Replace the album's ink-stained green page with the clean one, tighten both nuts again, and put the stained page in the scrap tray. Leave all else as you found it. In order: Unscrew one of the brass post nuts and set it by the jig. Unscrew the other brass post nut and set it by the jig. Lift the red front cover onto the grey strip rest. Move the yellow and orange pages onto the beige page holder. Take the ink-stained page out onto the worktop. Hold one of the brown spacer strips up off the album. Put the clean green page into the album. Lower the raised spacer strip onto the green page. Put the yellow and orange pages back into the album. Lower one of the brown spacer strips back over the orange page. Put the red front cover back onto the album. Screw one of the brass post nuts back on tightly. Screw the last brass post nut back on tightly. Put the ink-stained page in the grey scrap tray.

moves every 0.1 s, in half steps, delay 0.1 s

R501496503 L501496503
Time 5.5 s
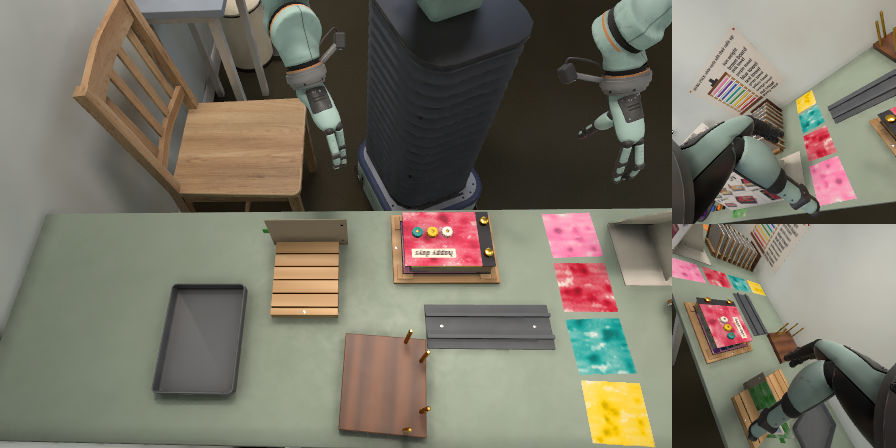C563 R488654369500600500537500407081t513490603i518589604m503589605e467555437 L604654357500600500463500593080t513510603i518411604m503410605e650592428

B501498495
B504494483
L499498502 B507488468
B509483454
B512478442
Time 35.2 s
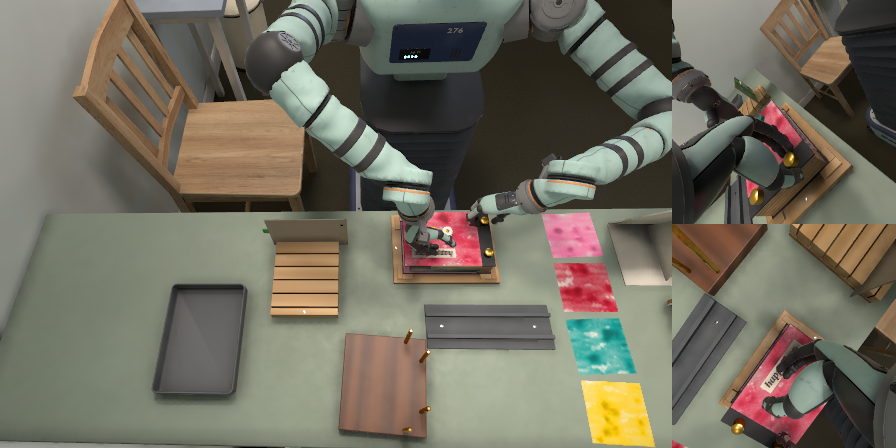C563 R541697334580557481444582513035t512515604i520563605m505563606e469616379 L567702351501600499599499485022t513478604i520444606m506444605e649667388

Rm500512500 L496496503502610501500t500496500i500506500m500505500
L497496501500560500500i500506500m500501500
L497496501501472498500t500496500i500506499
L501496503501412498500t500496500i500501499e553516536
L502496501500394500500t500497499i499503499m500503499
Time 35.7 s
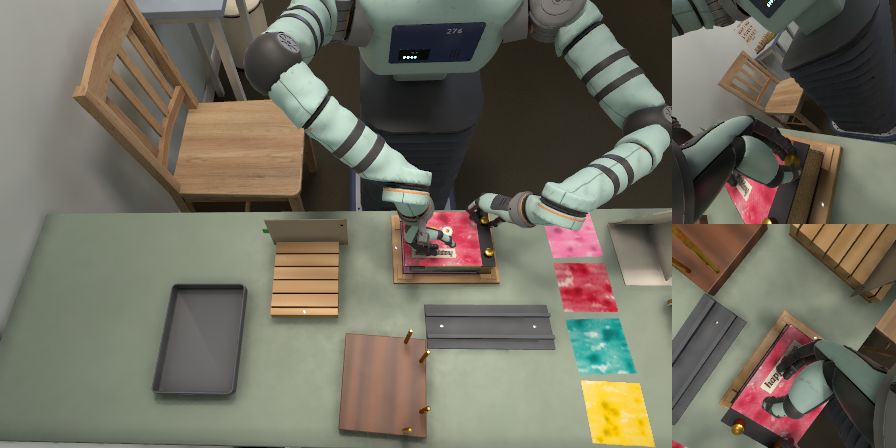C563 R541697334580557481445582513035t512515604i520563605m505563605e469616378 L567702351501600500587499451013t513474605i521450606m506447606e640666381

Rm501512501 L500498500499392502500t501493498i498505499m500506498
L497498501499390502500t502490496i498508497m499508497
L497496501500390500500e529486522
L499496502499392502500i499508497
Rm500512502 L499498502499392502500m500505498
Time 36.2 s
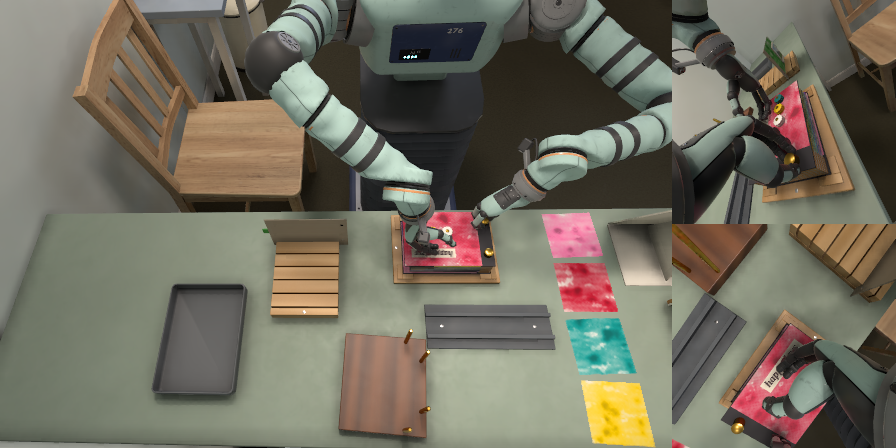C563 R541697334580557481445582513036t512515604i520563605m506564605e469616378 L567702351501600500587499550010t513473604i520450605m505449605e653665390

L498496499499390502500
L497496501499390502500
L497496501498390499500
Rm500511501 L497496501498390499500
L497496501498392499500
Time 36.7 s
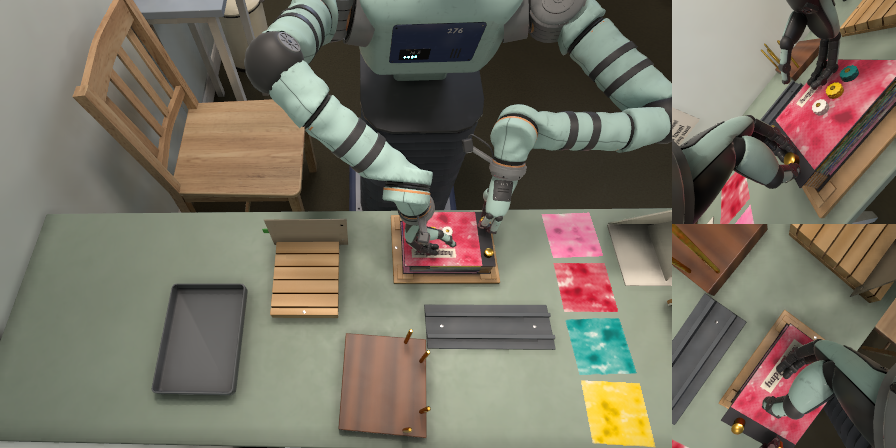C563 R541697334580557481444582513036t512515604i520563605m505564606e469616378 L567702351499600501502499600010t513473604i521451605m505450605e644661382

L498494499499416497500t501495499i499503499m500502499
L498494499499456497500t501500500i500499500m500500501
L497496501498512499500t500501500m500499500
L500496500500566500500t501501500i500498500m500498500
L502498501500598500500t501502500i500498500m500498499
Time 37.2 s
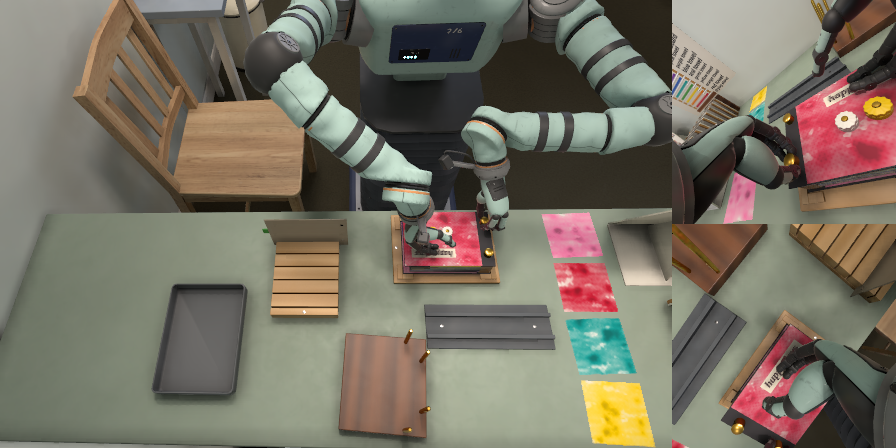C563 R541697334580557481445582513036t512515604i520563605m505563606e469616378 L566702351499600500468500595013t512475604i521449605m505448606e632652374

L502498501498608499500t501502500i500497500m500497500
L499498502498610499500t500506500i500493500m500494500
L499496502499608502500t500504500i499494500
L500496500501608503500e542512537
L500498500501610503500
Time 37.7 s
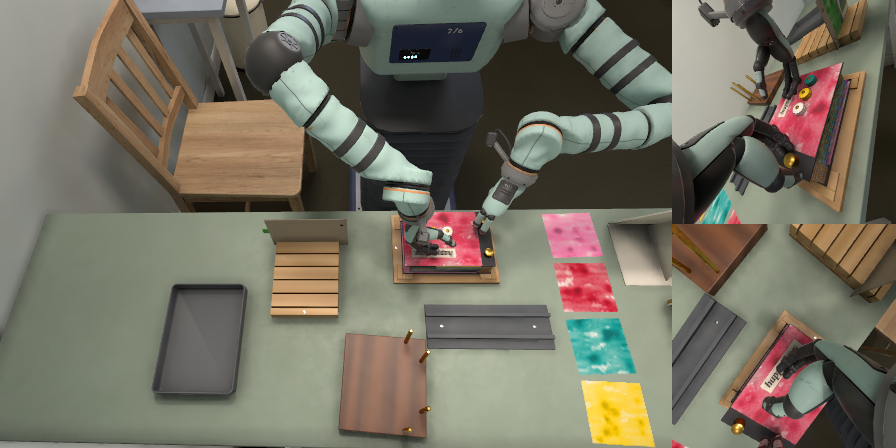C563 R541697334580557481444582513036t512515604i520563605m505564606e469616379 L567702351501600500563499577024t513479604i521443605m505442605e651664388

L498498499501610503500
L499496497501608503500
L498496499502608501500t500496501i500505500m500505500
L497496501502608501500
L496496503502610501500t500496500i500506500
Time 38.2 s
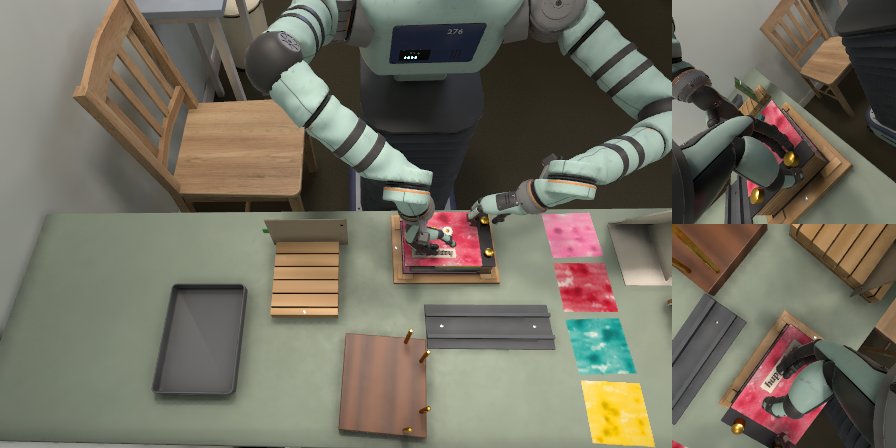C563 R541697334580557481444582513036t512515604i520563605m505564606e469616379 L567702351501600499599499485022t513478604i520444606m505444605e650666387

Rm500511501 L496496503502610501500t500495500i500506500m500505500
Lt500495500i500506500m501500500
L497496501501472498500
L499498502501412498500t500499499i499503499m500501499e551516537
L501498503500394500500t500494498i499504498m500504499
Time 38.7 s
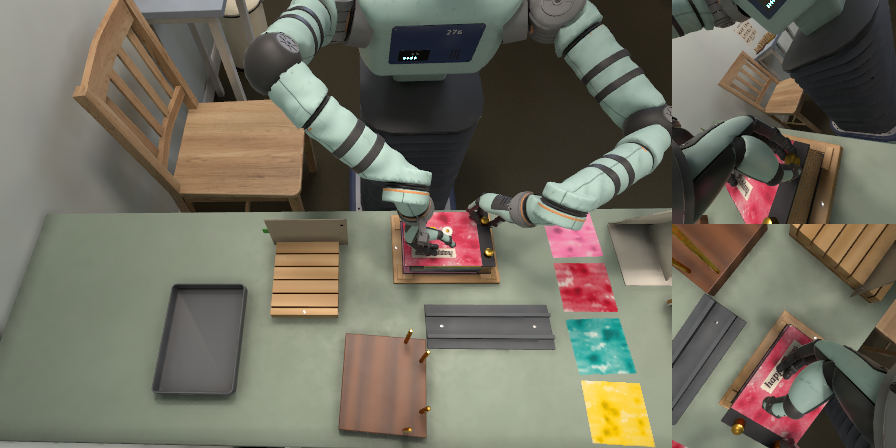C563 R541697334580557481445582513035t512515604i520563605m505563606e469616378 L567701351500600500587500451013t513474605i521449606m506446605e640666380

L500498500500390500500t501490497i498506498m499506499
Rm501510500 L498498499500390500500t502488496i498507497m500506498
L497496501499392502500e531486523
L497496501499392502500
Rm500511501 L497498501499392502500t501489497
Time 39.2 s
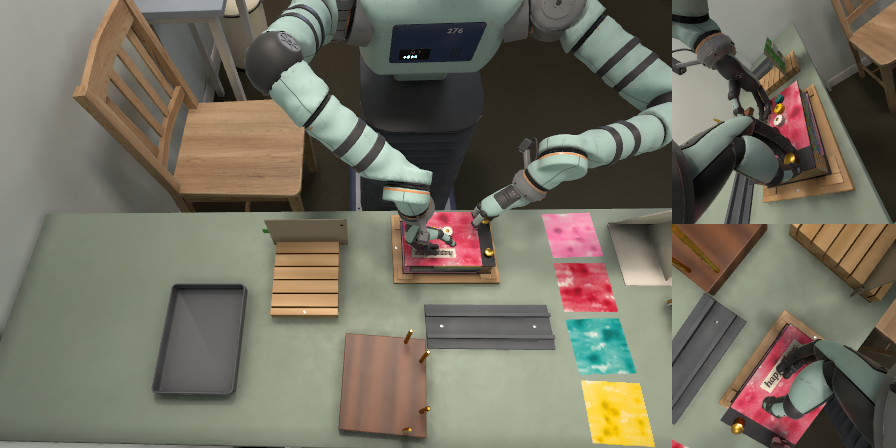C563 R541697335580557481444582513035t512515604i520563605m506563605e469616378 L567702351501600500587499550010t513472604i520450605m505449605e654664390

L497496501499392502500
L498496499499390502500
L498496499500390500500
L497496501501392498500
Rm500512502 L497496501499392497500
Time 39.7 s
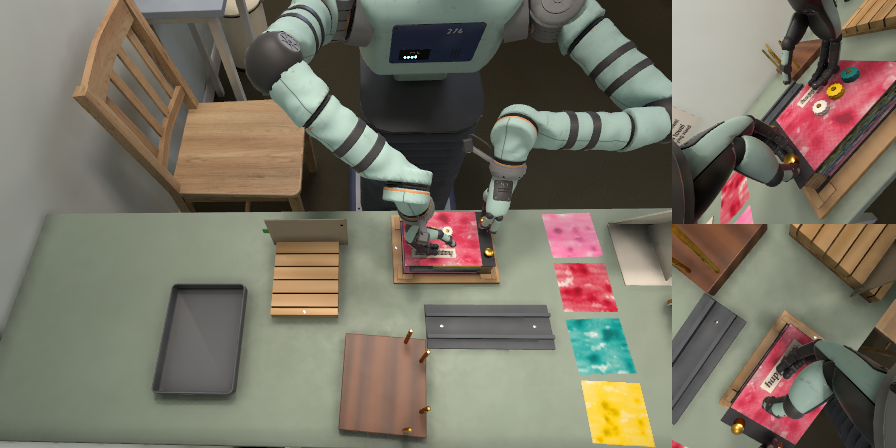C563 R541697334580557481444582513035t512515604i520563605m505563605e469616378 L567702351499600501501499600010t513473604i520450605m506449605e644661382

L498496499499416497500t501494498i499503499m500502499
L498494499499458497500t501500500i500499500m500501500
Lt501501500m500499500
Lt501501500i500498500m500498500
Lt501502500i500498500m500498500
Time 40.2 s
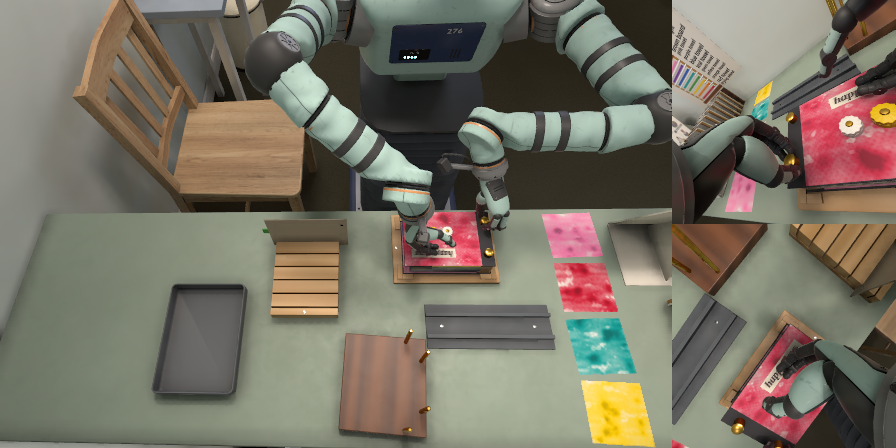C563 R541697334580557481444582513036t512515604i520563605m505564606e469616378 L566701351499600499454500589014t512475605i520449605m506448605e630649373

Lt501502500i500497500m500497500
Lt501505500i500494500m500494500
Lt500504500m500495500
Li500496500
hold
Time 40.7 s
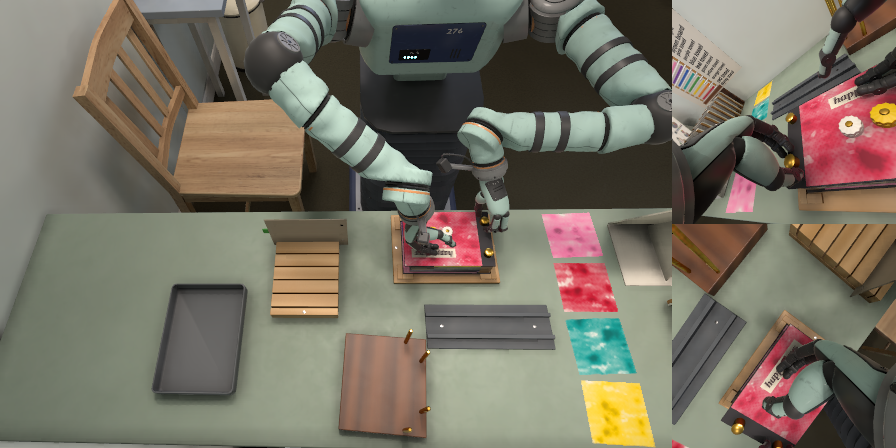C563 R541697334580557481445582513036t512515604i520563605m505564606e469616378 L566701351500600500454500589024t513480605i520443605m506442605e630649373

L499498502500524500500
L499498502500568500500
L503500504500598500500
Rm501511501 L504498502500608500500e584570564
L502498501500610500500
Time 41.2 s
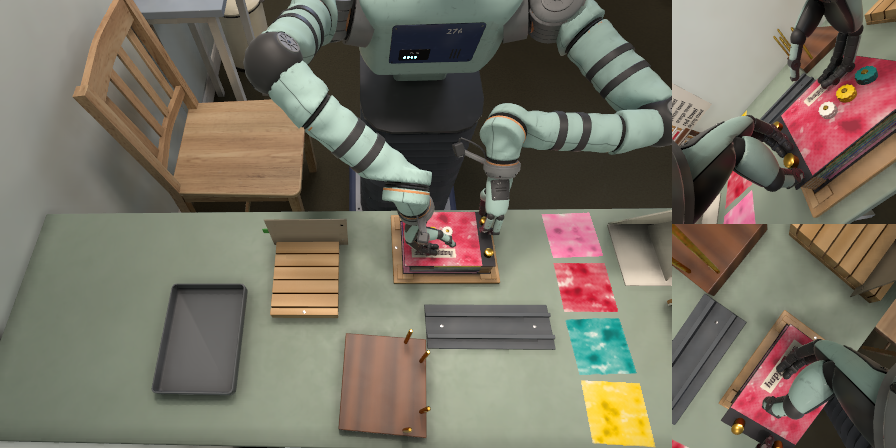C563 R541697334580557481445582513035t512515604i520563605m505563606e469616378 L566702351500600501506499600026t513480605i520442605m506442605e640660379

L500498500499610502500
L500496500498610504500
L500496500498610504500
L500498500499608502500
L498496499501608503500e478516482
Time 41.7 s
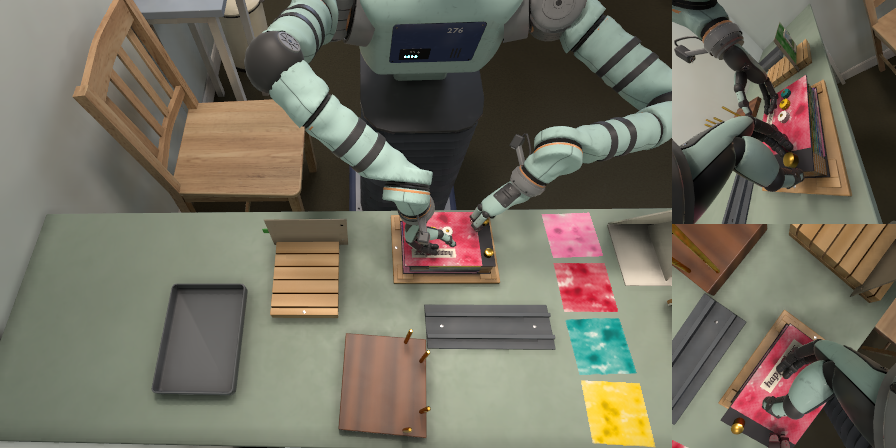C563 R541697335580557481444582513036t512515604i520563605m506563606e469616378 L567702351501600500589499545026t513480605i520442605m506442605e654665391

Rm500511500 L498496499502610501500t500493500i500504500m500504500
L498496499502610501500
L497494501502608501500i500504500m500504500
L496496503502610501500t500495500i500504500m500505500
L496496503500560500500t500495500i500504500m500499500
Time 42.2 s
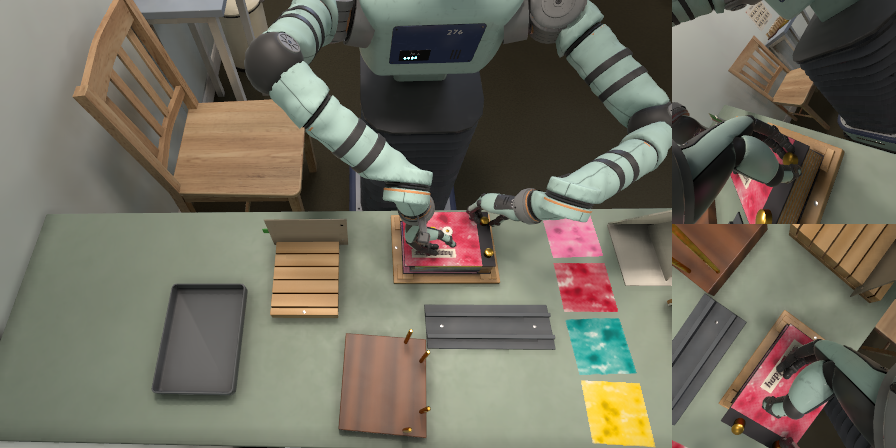C563 R541697334580557481444582513035t512515604i520563605m505563605e469616378 L567702351500600499585500447016t513474605i520446605m506445605e643667383

L497496501501472498500t500495500i500504500m500499500
Rm500512502 L499496502501412498500t499500499i500505500
L499496502500394500500t500495498i499501499m500503499
L499498502499392502500t502491497i499503499m500505499e554500544
L497498501499392502500t502486496i498504498m499507498
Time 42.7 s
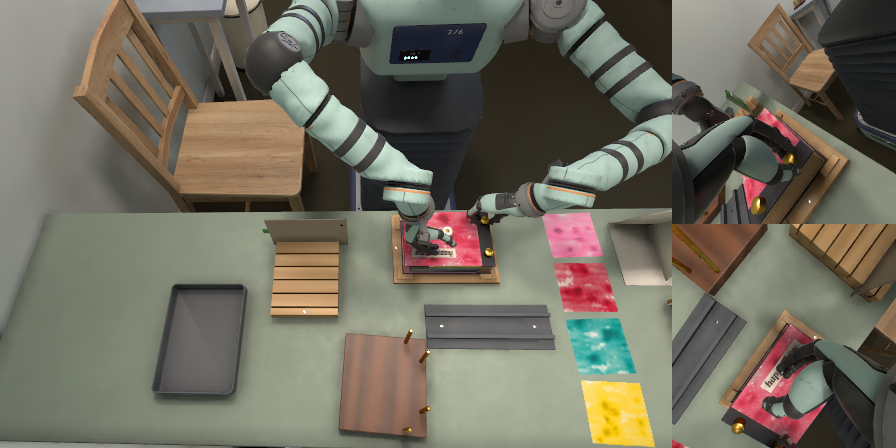C563 R541697334580557481444582513036t512515604i520563605m505564605e469616379 L567702351501600500600499491012t512472605i520449605m506445605e648666385

L497496501499392502500i499506498
L497496501499394502500t501488496e510494507
L498498499499392502500
L498496499499392502500
Rm500510501 L498496499500392500500
